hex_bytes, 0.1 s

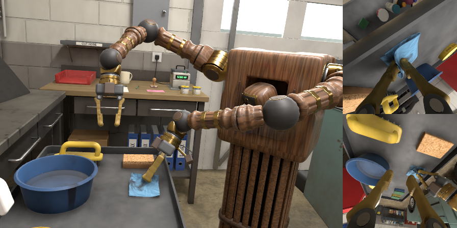R -183 267 857, 7 93 -37, 99 -1 17, 34. L -42 412 776, -48 79 -38, 7 -40 -91, 3. Camera 1265, 2 25 97, 100 -8 0

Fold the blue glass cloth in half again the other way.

800800800800800800A8B813803806800800800F09
